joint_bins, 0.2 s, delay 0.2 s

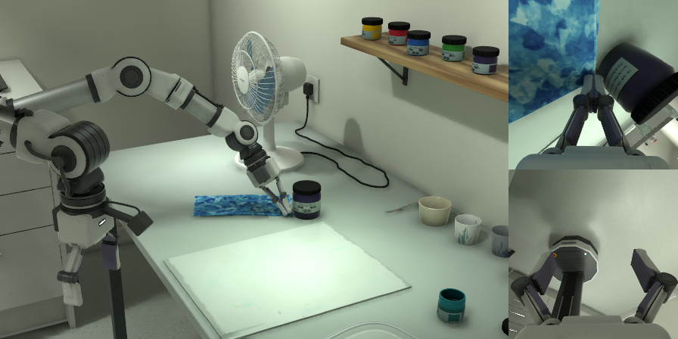R joints 133 0 56 0 -77 0, 679 -249 239, 0 0 -100, 0 -100 0, 96. L joints 114 35 58 22 -27 49, 734 551 19, 57 -8 -82, 81 24 54, 0. Torso joints 513. Camera 1234 -1062 806, -32 87 -37, 94 33 -2

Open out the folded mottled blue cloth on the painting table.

128 128 128 128 128 128 255 115 124 99 121 98 145 0 128
